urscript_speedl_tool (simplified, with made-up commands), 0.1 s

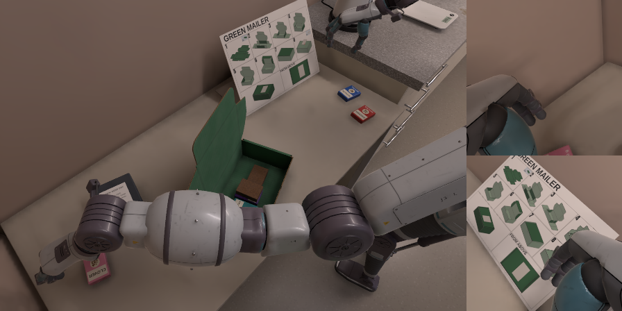R 408 651 985, -6 100 3, -91 -7 41, 67, tips 21 14 153, 30 102 155, 5 102 155. L -369 735 229, -9 98 19, 88 -1 48, 90, tips 21 -3 153, 30 -113 155, 6 -113 154. Base. Camera 1628, 0 81 59, 100 0 0

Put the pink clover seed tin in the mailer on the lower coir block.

right: speedl(in_tool([0.000, 0.000, 0.000, 0.00, 0.00, 0.00]), a=5)
right: rq_move(111)
right: set_thumb([0.000, 0.000, 0.000])
right: set_index([0.000, 0.000, 0.000])
right: set_middle([0.000, 0.000, 0.000])
left: speedl(in_tool([0.000, 0.000, 0.000, 0.00, 0.00, 0.00]), a=5)
left: rq_move(63)
left: set_thumb([0.000, 0.000, 0.000])
left: set_index([0.000, 0.000, 0.000])
left: set_middle([0.000, 0.000, 0.000])
set_base([0.000, 0.000, 0.00])
